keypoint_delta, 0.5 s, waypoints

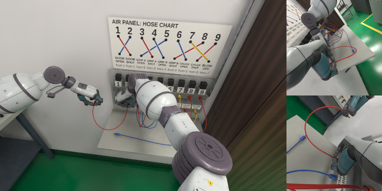R -72 602 626, 24 94 23, -96 19 22, 0, tips 25 45 134, 27 71 137, 9 55 78. L -259 536 565, 12 98 18, -99 13 -2, 0, tips 25 -44 133, 27 -71 136, 9 -55 79. Base. Camera 708, 3 63 78, 100 -4 0

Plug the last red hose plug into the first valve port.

R501498503499501503499500503t501517491i504483489m500500500 L500501501500500500500500500t501492496i502510495m500500500 B500500500
